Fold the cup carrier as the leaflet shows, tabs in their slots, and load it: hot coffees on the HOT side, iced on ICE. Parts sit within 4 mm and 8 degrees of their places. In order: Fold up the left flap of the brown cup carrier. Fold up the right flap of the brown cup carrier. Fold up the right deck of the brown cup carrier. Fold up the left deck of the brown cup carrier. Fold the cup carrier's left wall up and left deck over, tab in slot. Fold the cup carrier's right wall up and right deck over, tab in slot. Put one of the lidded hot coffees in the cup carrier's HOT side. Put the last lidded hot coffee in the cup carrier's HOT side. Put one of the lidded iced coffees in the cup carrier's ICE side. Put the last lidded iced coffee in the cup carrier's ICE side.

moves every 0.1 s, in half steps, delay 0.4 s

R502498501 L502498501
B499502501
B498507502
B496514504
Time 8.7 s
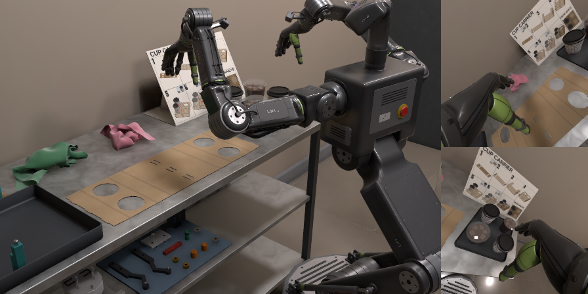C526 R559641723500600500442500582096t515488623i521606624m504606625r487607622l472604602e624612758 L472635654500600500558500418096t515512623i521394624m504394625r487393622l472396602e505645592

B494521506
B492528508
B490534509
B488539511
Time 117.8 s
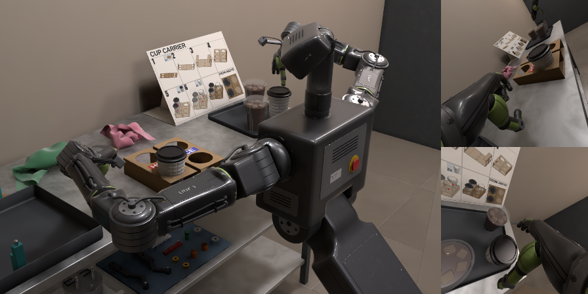C526 R554668743500600500487500599096t515477617i521616617m504617619r487618615l471614595e623639684 L423683582506593537484537409030t516484607i516422608m506457574r490460566l479461560e456655482

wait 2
R501524503
R501552505
R501564505
R501558503
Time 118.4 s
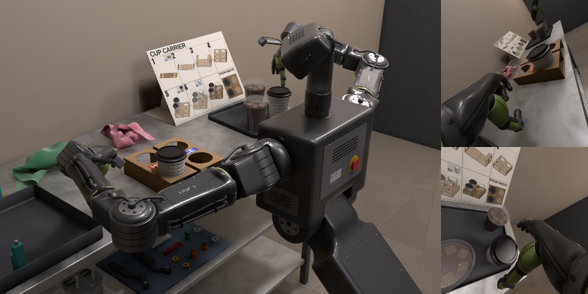C526 R553668743500600500488500599096t515477617i521616617m504617619r487618615l471614595e623639684 L423683582506593537484537409030t516484607i516422608m506457574r490460566l479461560e456655482

R501534498
R501510498
hold
hold
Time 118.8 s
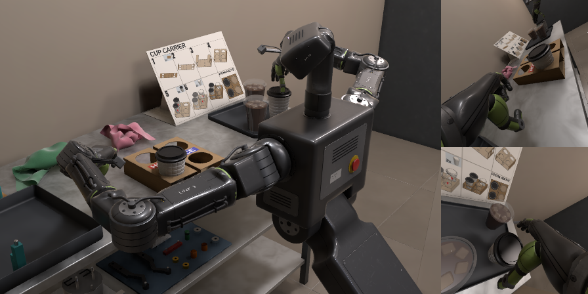C526 R553677744500600500488500599096t515477617i521616617m504617619r487618615l471614595e624642684 L423683582506593537484537409030t516484607i516422608m506457574r490460566l479461560e456655482

hold
Rt500504502i500497502m500495503r500494503l500495504
Rt500505503i500497503
Ri500497502m500495503r500495503l500495504
Ri500495503m500495503r500496503l500495503
Rt500502501i500494504m500496503r500496503l501493505
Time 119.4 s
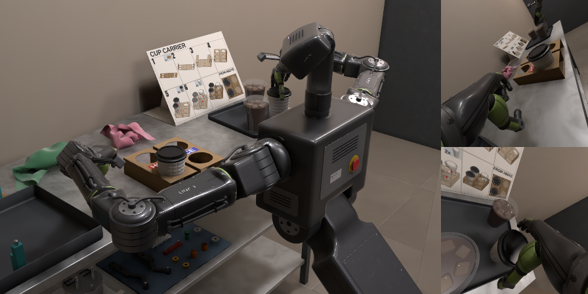C526 R553682744500600500488500599096t515477617i521616617m504617619r487618615l471614595e624643684 L423683582506593537484537409030t516484607i516422608m506457574r490460566l479461560e456655482

Rt500506503m500495503r500495503
Ri500494503m500495502r500494501l500497502
Rt500505502i500494502m500494500r500494501
Rt500506502i500495502m500495500r500495500l500499501
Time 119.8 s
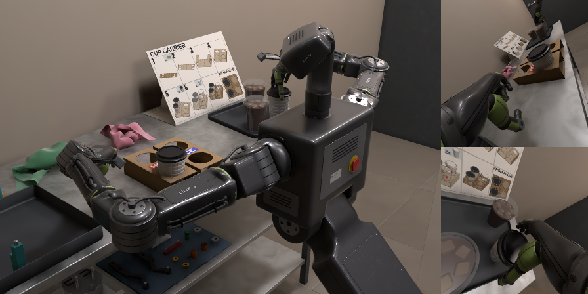C526 R553682744500600500488500599096t515482620i521612620m504611623r487612619l471608600e624643684 L423683582506593537484537409030t516484607i516422608m506457574r490460566l479461560e456655482

Ri500501500m501500500r500495500
Rm500502500r500496500
Rt500504500r500495500l500496502
Rt500505500r500495500l500496502
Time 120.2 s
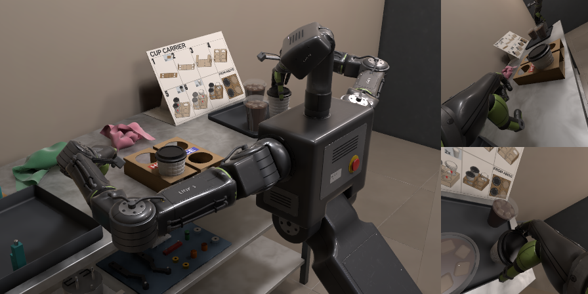C526 R553682744500600500488500599096t515487623i521606624m504605625r487604622l472603603e624643684 L423683582506593537484537409030t516484607i516422608m506457574r490460566l479461560e456655482

Rt500505500r501500500l500496502
Rt500505500r500501500l500495502
Rt500506500l500495502
Rt500501500i500499500m500499500l500499500
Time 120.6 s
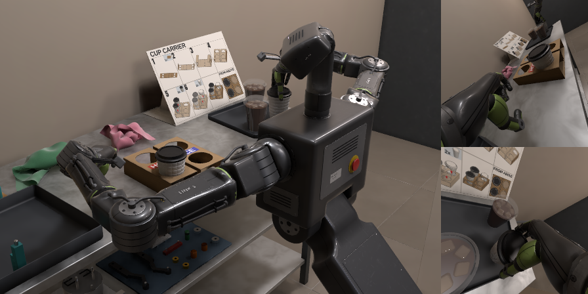C526 R553682744500600500488500599096t515491624i521605624m504605625r487600622l472601604e624643684 L423683582506593537484537409030t516484607i516422608m506457574r490460566l479461560e456655482

Rt500510501i500493502m500496500r500498500l500506497
Rt500522501i500487503m500493501r501496501
Rt501532500i500485504m500491501
Rr500499500
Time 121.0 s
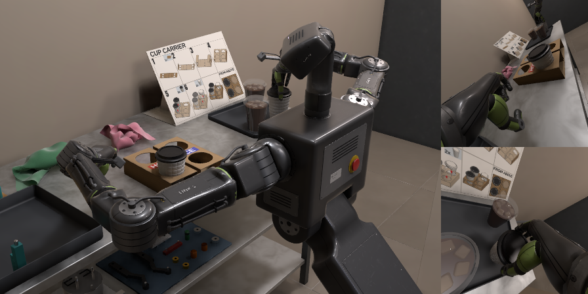C526 R553682744500600500488500599093t515498624i521605624m504605625r487599621l472593608e624643684 L423683582506593537484537409030t516484607i516422608m506457574r490460566l479461560e456655482

R501496498t502533498i499485503m500492500r500497500l500499501
R501478498l500499501
R502454501t501531498i499484503r500495501
R501424498m501490501
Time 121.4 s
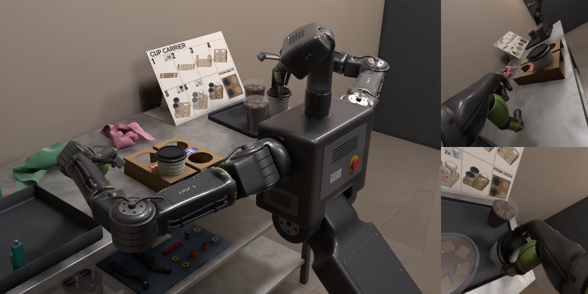C526 R553682744500600500488500599089t515499625i521602625m504602625r488598622l472599605e624643684 L423683582506593537484537409030t516484607i516422608m506457574r490460566l479461560e456655482

R500402496
R497390494502498501500e480462502
R493392489500496500500
R475402472500490500500
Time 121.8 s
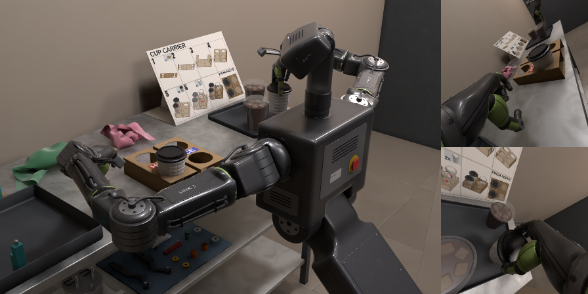C526 R554676745500600500488500599088t516501625i521603625m503603625r487599622l472598606e624642684 L423683582506593536484537409030t516484607i516422608m506457574r490460566l479461560e456655482

R455422453501482498500
R441450438501474498500
R430474429500470500500
R427488427500470500500e478484501
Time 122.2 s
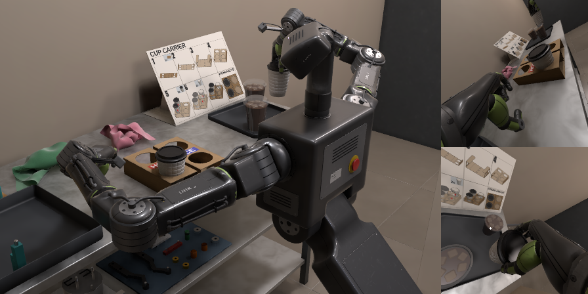C526 R552653743500600499485500599088t516500625i521603625m504603625r487598622l472598606e620635685 L423683582506593537484537409030t516484607i516422608m506457574r490460566l479461560e456655482

R428494425500470500500t499530499r501496500e477482500
R429496424499470502500
R427496423499470502500
R424494423500468500500
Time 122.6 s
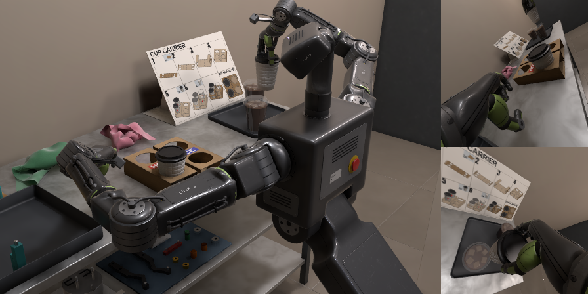C526 R540645731500600500468500595088t516500625i521603625m504603625r487598622l472598606e613630686 L423683582506593537484537409030t516484607i516422608m506457574r490460566l479461560e456655482

R426496424500468500500
R428498425499470502500e456484500
R429498424499470502500e453482498
R429496424502470501500e446484497
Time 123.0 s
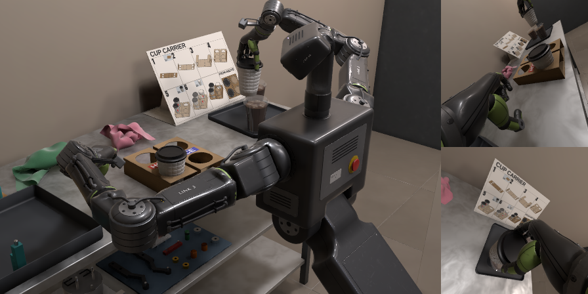C526 R521644712500600500445500584088t515500625i521602625m504603625r487598622l472598606e606627687 L423683582506593536484537409030t516484607i516422608m506457574r490460566l479461560e456655482

R429498424500470500500e442488496
R428496425499468502500e437488493
R426494424499468502500e434488490
R428496425500470500500e432490486
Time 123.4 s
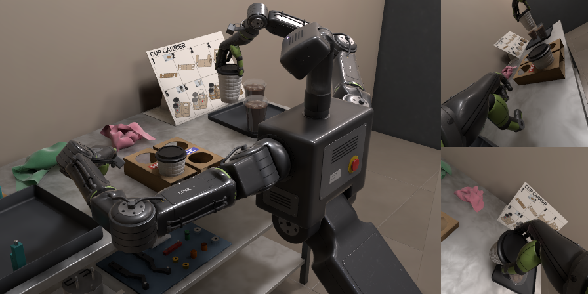C526 R507645698500600500429500570088t515500625i521602625m504603625r487598622l472598606e596624687 L423683582506593537484537409030t516484607i516422608m506457574r490460566l479461560e456655482

R428496425500470500500e432490481
R429496426501470503500
R429496426501470503500
R429496426499470502500
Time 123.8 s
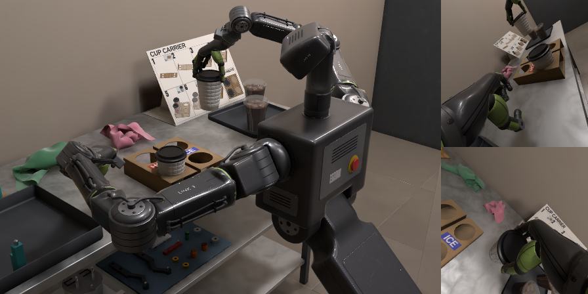C526 R488645679500600500413500549088t515500625i521602625m504603625r487598622l472598606e582621685 L423683582506593537484537409030t516484607i516422608m506457574r490460566l479461560e456655482

R427496427499470502500
R427496427499468502500t501531498i498485503r501495501
R429498426500468500500e426500452
R430502425502470501500e427500446
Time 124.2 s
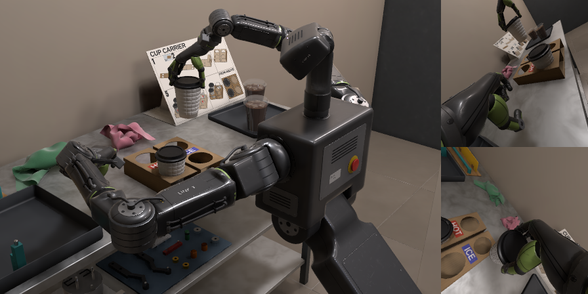C526 R471645662500600500404500527088t515500625i521602625m504603625r487598622l472598606e566620680 L423683582506593537484537409030t516484607i516422608m506457574r490460566l479461560e456655482

R434510427501472503500e429512447
R445538440499476502500e444526461
R460564461499484502500
R481576482499492502500
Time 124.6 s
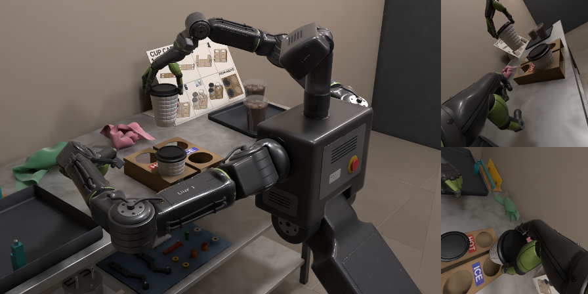C526 R454645646501600500400501503088t515500625i521603625m504603625r487598622l472598606e549620671 L423683582506593537484537409030t516484607i516422608m506457574r490460566l479461560e456655482

R499570495
R505540499
R504510500502500501500
hold
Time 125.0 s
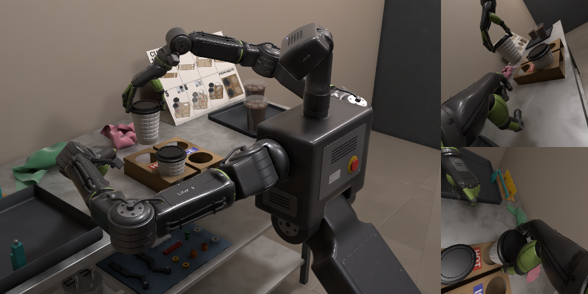C526 R443656634500600500401500488088t516501625i521603625m504603625r487599622l472598606e537625663 L423683582506593537484537409030t516484607i516422608m506457574r490460566l479461560e456655482

hold
hold
hold
R506494501
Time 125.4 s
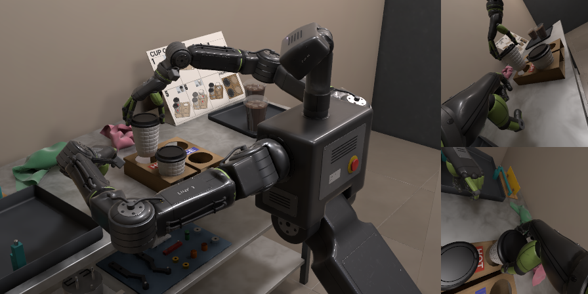C526 R443664634500600500401500487088t516501625i521603625m504603625r487599622l472598606e536631665 L423683582506593537484537409030t516484607i516422608m506457574r490460566l479461560e456655482

R508494502t499530499r502496500
hold
hold
hold
R502514501i499485503m500490501r501494501
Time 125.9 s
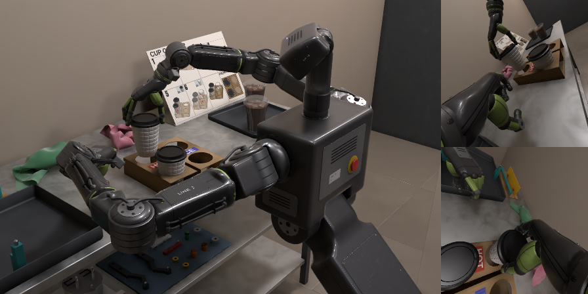C526 R443664634500600500401500487088t516501625i521603625m504603625r487599622l472598606e537631665 L423683582506593537484537409030t516484607i516422608m506457574r490460566l479461560e456655482

R502532501
R503540502
R504542500e499520506
R503544499e501518505
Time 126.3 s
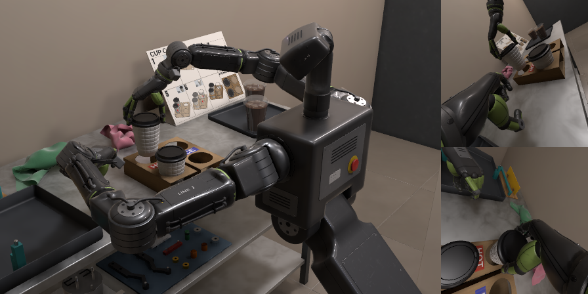C526 R443664634500600500401500487088t515500625i521603625m504603625r488599621l472598606e537631665 L423683582506593537484537409030t516484607i516422608m506457574r490460566l479461560e456655482

R503546499e498522503
R502538501e499518502
R503528502
R503512502
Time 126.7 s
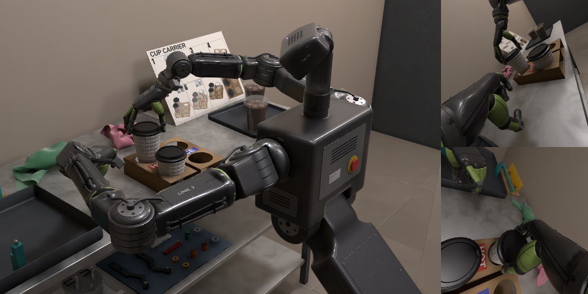C526 R443671635500600500401500487088t515500625i521602625m504603625r487598622l472598606e537635667 L423683582506593537484537409030t516484607i516422608m506457574r490460566l479461560e456655482

hold
hold
R503498499
R503500499t500524500i499490503m500493501r501497500
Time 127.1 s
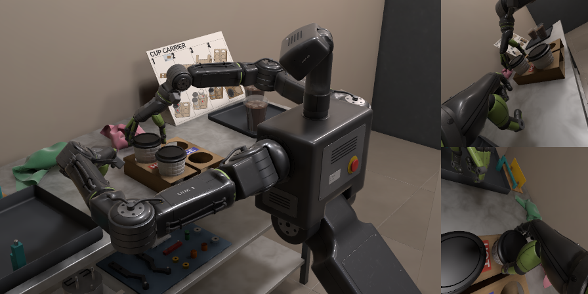C526 R443682635500600500401500487088t515500625i521602625m504603625r487598622l472598606e537639668 L423683582506593537484537409030t516484607i516422608m506457574r490460566l479461560e456655482

Rt500508501i500497501m500498500r500499500
Rt500499500i500501500m500501500r500501500l500501500
R503498502t500497500i500502499m500503500r500503500l500503499
Rt500495500i500504499m500505499r500503500l500504498
Rt500482495i500514492m500515492r500516495l500513492
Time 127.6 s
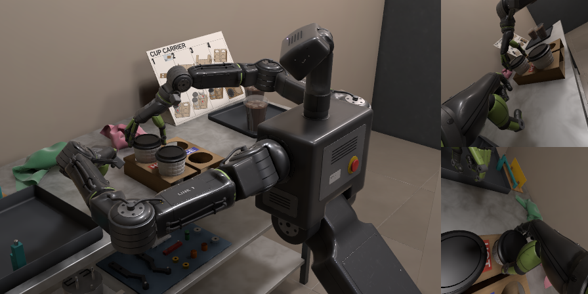C526 R443682635500600500401500487088t515500625i521603625m504603625r487598622l472598606e537639668 L423683582506593537484537409030t516484607i516422608m506457574r490460566l479461560e456655482

Rt498480492i500515490m500512493r500514495l500512492
Rt498485493i500508494m500507495r500512495
Rt500494496r500505497l500504497
Ri500499500l500504497
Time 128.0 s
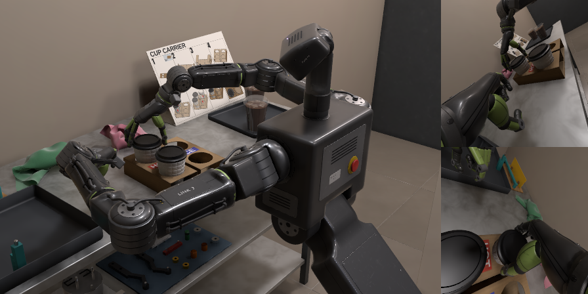C526 R443682635500600501401500487095t515496625i521606624m504606625r487601622l472600605e537639668 L423683582506593537484537409030t516484607i516422608m506457574r490460566l479461560e456655482

Rl499504497
hold
hold
hold
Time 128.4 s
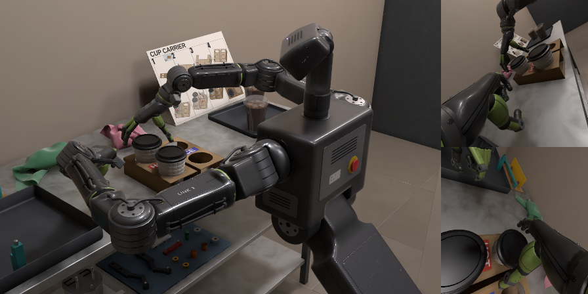C526 R443682635500600501401500487096t514477617i521617617m504617618r487616616l473610598e537639668 L423683582506593537484537409030t516484607i516422608m506457574r490460566l479461560e456655482

R503494499
R503468499
R505442503
R526438520
R548450542500502500500
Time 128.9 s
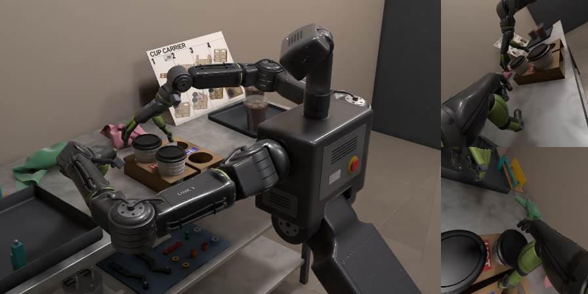C526 R443682635500600501401500487096t515477617i521617617m504617618r487617615l472614595e537639668 L423683582506593537484537409030t516484607i516422608m506457574r490460566l479461560e456655482

R571470565e568486551
R585488580498504499500
R591496586498504499500
R590498585500504500500
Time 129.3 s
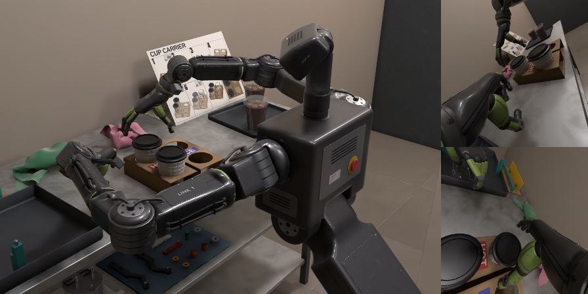C526 R445673636500600501401500487096t515477617i521617617m504617618r487617615l472614595e539635669 L423683582506593537484537409030t516484607i516422608m506457574r490460566l479461560e456655482

R590496585500504500500e592510540
R591498586e596508533
R590498585501502498500
R589498582500504500500
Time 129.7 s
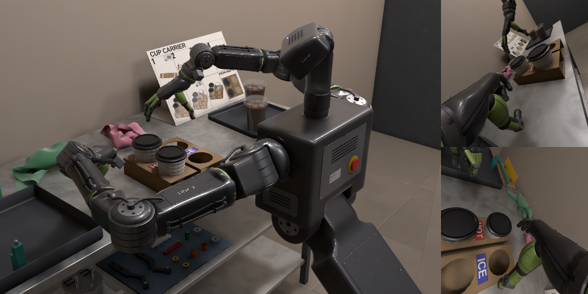C526 R462669653500600500401500490096t515477617i521617617m504617618r487617615l472614595e557635681 L423683582506593537484537409030t516484607i516422608m506457574r490460566l479461560e456655482

R589498582498504499500
R591494583499504497500
R591494583501504498500e579506500
R591494583500504500500
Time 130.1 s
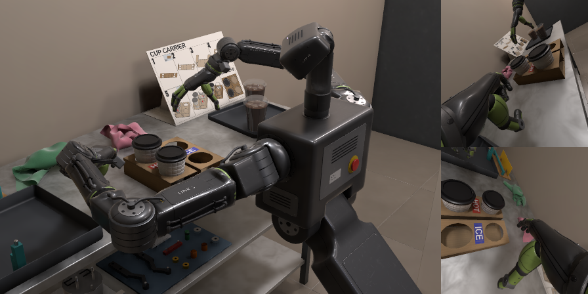C526 R481669671499600501400499492096t515477617i521617617m504617618r487617615l472614595e578638689 L423683582506593537484537409030t516484607i516422608m506457574r490460566l479461560e456655482

R591494586
R591494586500504500500
R590498585
R587498581501504498500
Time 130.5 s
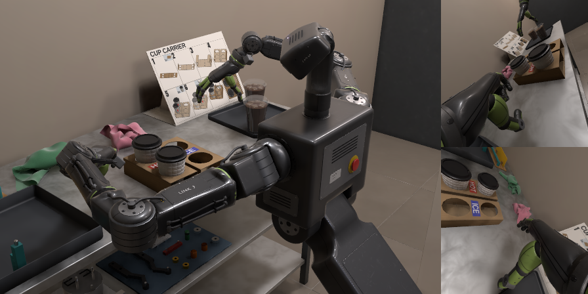C526 R501668690500600500400500495096t515477617i521617617m504617618r487617615l472614595e597641691 L423683582506593537484537409030t516484607i516422608m506457574r490460566l479461560e456655482

R579498571e533500491
R564496558500502500500e526496492
R536496533500502500500
hold
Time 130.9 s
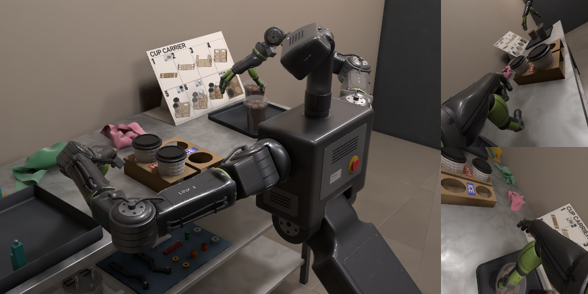C526 R520668709499600500400499498096t515477617i521617617m504617618r487617615l472614595e612644689 L423683582506593537484537409030t516484607i516422608m506457574r490460566l479461560e456655482

R500498500
hold
R501502498
R504526498
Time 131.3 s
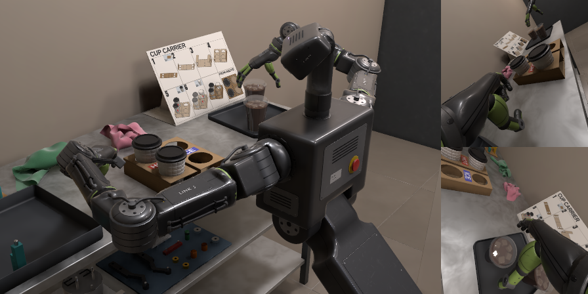C526 R533667721499600500400499500096t515477617i521617617m504617618r487617615l472614595e618644687 L423683582506593537484537409030t516484607i516422608m506457574r490460566l479461560e456655482

R505552496
R505562496
R504558498
R501536498
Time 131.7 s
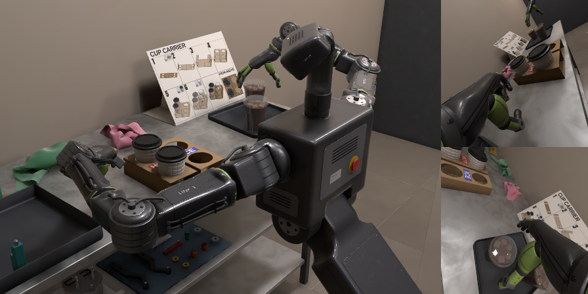C526 R534668721500600500400500500096t515477617i521617617m504617618r487617615l472614595e617644687 L423683582506593537484537409030t516484607i516422608m506457574r490460566l479461560e456655482

hold
hold
hold
hold
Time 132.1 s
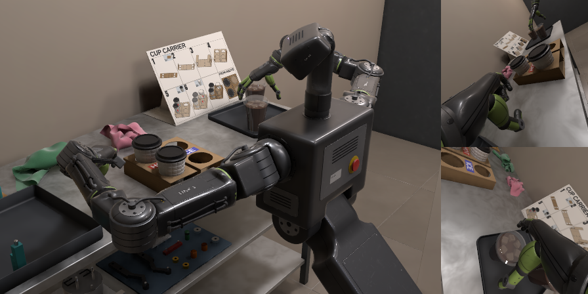C526 R534680721500600500400500500096t515477617i521617617m504617618r487617615l472614595e621648686 L423683582506593537484537409030t516484607i516422608m506457574r490460566l479461560e456655482

hold
R501498498
R499498497
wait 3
Rt500505503i500496503m500496503r500496503l500495504
